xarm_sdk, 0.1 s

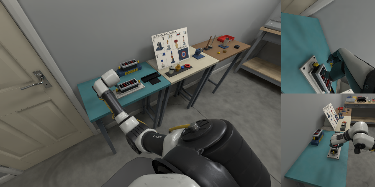R 602 -313 115, 10 -48 -87, 99 9 6, 16, tips 15 25 124, 15 69 126, 7 43 70, -10 40 63, -22 40 56. Base. Head -41 47. Camera 54 -56 653, 51 -45 -73, -66 -75 0
arm.set_servo_cartesian([602.4, -313.0, 115.3, 175.9, 29.4, 93.2])
arm.set_gripper_position(146)
arm.move_thumb(15.1, 24.7, 124.1)
arm.move_index(14.8, 68.9, 125.6)
arm.move_middle(6.6, 43.4, 70.3)
arm.move_ring(-10.4, 40.4, 62.9)
arm.move_little(-22.0, 40.0, 56.4)
base.move(0.0, 0.0, 0.0)
head.move(-41.3, 46.9)

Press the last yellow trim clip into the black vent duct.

arm.set_servo_cartesian([560.6, -306.0, 146.5, 176.2, 29.3, 93.2])
arm.set_gripper_position(143)
arm.move_thumb(15.2, 24.7, 124.1)
arm.move_middle(6.6, 43.4, 72.2)
arm.move_ring(-10.4, 40.5, 64.9)
arm.move_little(-21.9, 40.4, 57.8)
